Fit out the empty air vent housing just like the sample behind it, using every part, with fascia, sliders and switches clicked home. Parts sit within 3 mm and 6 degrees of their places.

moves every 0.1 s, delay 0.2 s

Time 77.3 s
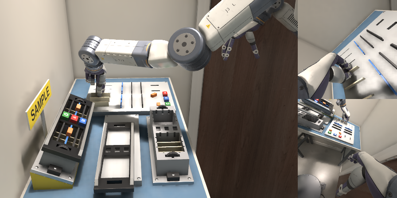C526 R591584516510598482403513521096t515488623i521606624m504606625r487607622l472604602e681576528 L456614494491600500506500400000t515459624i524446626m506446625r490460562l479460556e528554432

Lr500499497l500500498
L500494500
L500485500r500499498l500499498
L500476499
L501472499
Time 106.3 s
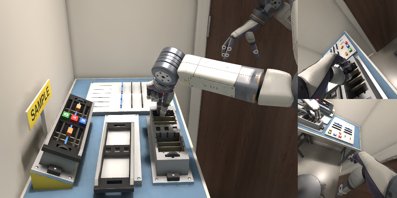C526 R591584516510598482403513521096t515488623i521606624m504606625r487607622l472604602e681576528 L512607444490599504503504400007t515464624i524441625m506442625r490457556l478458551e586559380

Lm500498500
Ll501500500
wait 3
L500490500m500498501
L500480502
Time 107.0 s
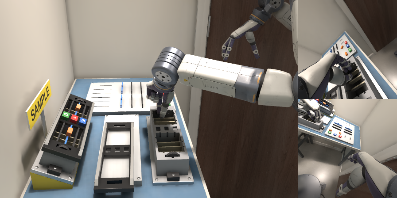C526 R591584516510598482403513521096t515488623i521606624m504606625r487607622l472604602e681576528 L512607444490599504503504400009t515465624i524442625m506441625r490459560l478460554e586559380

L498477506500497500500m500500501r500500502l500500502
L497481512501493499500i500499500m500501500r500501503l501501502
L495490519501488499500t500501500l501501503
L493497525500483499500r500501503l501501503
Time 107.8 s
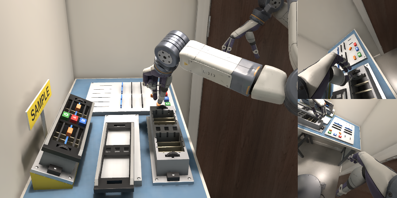C526 R591584516510598482403513521096t515488623i521606624m504606625r487607622l472604602e681576528 L510598453492600503525505403010t515466624i524441625m506440626r490460564l479461558e584563384

L492504530500480499500
L492505530501480499500
L492505531501480499500e500517535
L492504530500480499500e496512530
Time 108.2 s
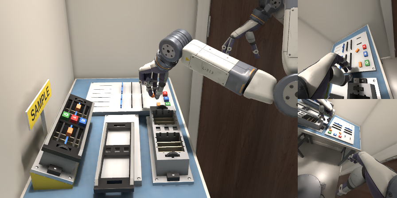C526 R591584516510598482403513521096t515488623i521606624m504606625r487607622l472604602e681576528 L507600465493600501550505414010t515466624i524441625m506440626r490460566l479461559e585571397

L492504530500480499500e492509527
L492504530500480499500e492508527
L492505530501480499500e491508529
L492504530501480499500e490506530
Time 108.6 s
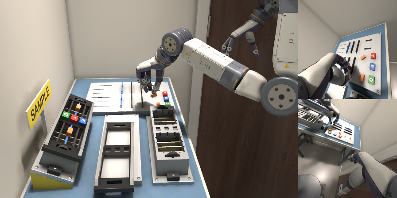C526 R591584516509598482403513521096t515488623i521606624m504606625r487607622l472604602e681576528 L504602477495600500572504431010t515466624i524441625m506440626r490460566l479461559e584576410

L492504530500480499500e489505531
L492504530500480499500e487504532
L492504530500480499500e487502532
L492504530501480499500e485501532
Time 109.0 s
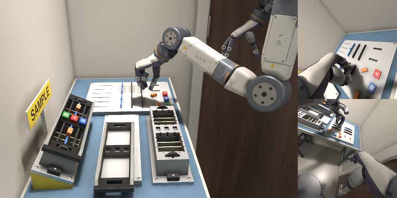C526 R591584516510598482403513521096t515488623i521606624m504606625r487607622l472604602e681576528 L500604489496600500588503453010t515466624i524441625m506440626r490460566l479461559e580579422

L492504530501480499500e484499532
L493505529500480498500e483497532
L493505529500480498500e483495532
L493507526500481499500e483494529
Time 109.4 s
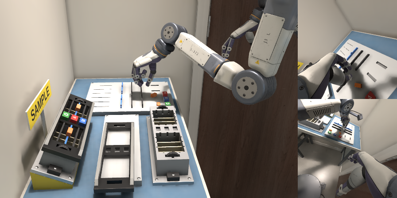C526 R591584516510598482403513521096t515488623i521606624m504606625r487607622l472604602e681576528 L497606501498600500598502480010t515466624i524441625m506440626r490460566l479461559e574579434

L495512519500487500500e484495516
L497517510500494500500e485496501
L499519504e486497491
L499517500e488497489
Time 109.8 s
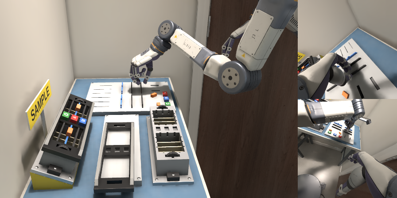C526 R591584516510598482403513521096t515488623i521606624m504606625r487607622l472604602e681576528 L495609511500600500600500504010t515466624i524441625m506440626r490460566l479461559e568577445

L500510500e492498492
hold
hold
L500500500t501495500i500504500m500505499
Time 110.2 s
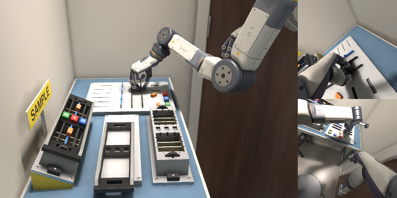C526 R591584516510598482403513521096t515488623i521606624m504606625r487607622l472604602e681576528 L494615512500600500600500505010t515466624i524441625m506440626r490460566l479461559e563576442

Lm500505500
Lm500505500
Lt500496500i500504500m500505500
Lt500501500m500500499
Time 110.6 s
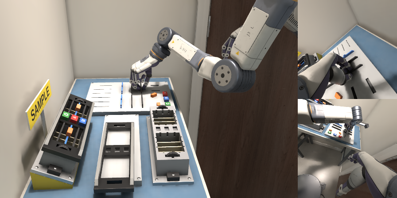C526 R591584516510598482403513521096t515488623i521606624m504606625r487607622l472604602e681576528 L495615512500600500600500505004t515463624i524443625m506444625r490460566l479461559e563576442

hold
Lt500494498i499501499m500503498
Lt501488496i498502498m500506498r500500498l500499498
Lt501485495i498504498m500507498r500500497l501500497
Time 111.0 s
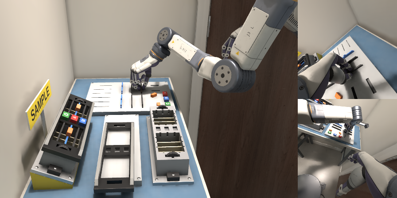C526 R591584516510598482403513521096t515488623i521606624m504606625r487607622l472604602e681576528 L494615512500600500600500505003t515463625i524446625m506445625r490460566l479461559e563576442

Li499505498r500500497l501500497
Lt501488496m499507497r500500497l501499497
Lr500500497l500500498
Lr500500497l500500498
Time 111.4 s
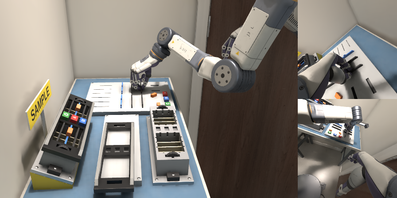C526 R591584516510598482403513521096t515488623i521606624m504606625r487607622l472604602e681576528 L495615512500600500600500505000t515460624i523445625m507446625r490460563l479461557e563576442

Lr500500497l500500498
L500496500
L500488500m499508496r500499498l500499498
L500480500
